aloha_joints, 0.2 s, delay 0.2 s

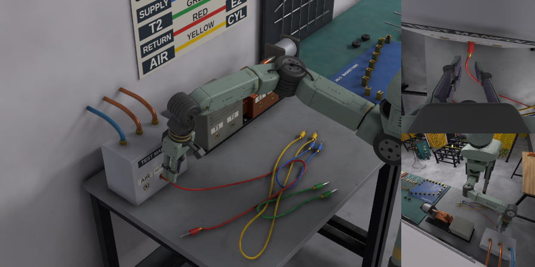R joints -4 107 -90 77 -85 91 -106, 707 412 898, 22 2 -98, 12 -99 0, 29. Torso joints 577. Base. Camera -281 1348 2048, 55 -58 -60, -75 -66 -4
[-0.064, 1.871, -1.565, 1.345, -1.491, 1.588, -1.849, 0.24, 0.577, 0.000, 0.000, 0.000]

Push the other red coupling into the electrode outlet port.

[-0.050, 1.874, -1.474, 1.470, -1.440, 1.580, -2.215, 0.24, 0.577, 0.000, 0.000, 0.000]
